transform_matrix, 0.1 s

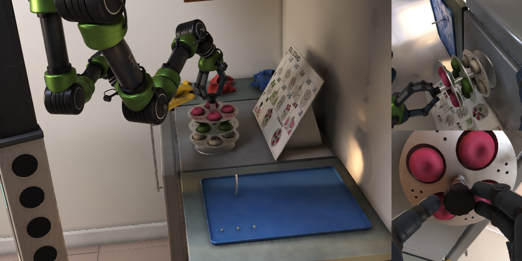R 540 122 1044, 0 0 -100, -98 -18 0, 34, tips 0 -26 145, 12 25 147, -12 26 146. L 345 299 985, 18 -92 -35, 30 39 -87, 126, tips 0 75 145, 12 -74 147, -12 -74 147. Base. Camera -230 -1378 1704, 38 82 -42, 89 -45 -7
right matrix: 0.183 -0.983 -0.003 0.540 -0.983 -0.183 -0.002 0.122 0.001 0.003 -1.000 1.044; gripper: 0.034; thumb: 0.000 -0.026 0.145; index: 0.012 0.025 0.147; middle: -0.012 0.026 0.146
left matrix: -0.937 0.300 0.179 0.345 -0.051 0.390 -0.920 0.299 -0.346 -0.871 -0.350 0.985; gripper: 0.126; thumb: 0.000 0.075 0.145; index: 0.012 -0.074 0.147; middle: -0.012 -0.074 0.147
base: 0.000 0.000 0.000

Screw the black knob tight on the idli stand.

right matrix: 0.182 -0.983 -0.003 0.539 -0.983 -0.182 -0.002 0.121 0.001 0.003 -1.000 1.044; gripper: 0.024; thumb: 0.000 -0.020 0.145; index: 0.012 0.020 0.147; middle: -0.012 0.021 0.146
left matrix: -0.937 0.301 0.180 0.345 -0.051 0.390 -0.920 0.299 -0.347 -0.870 -0.350 0.986
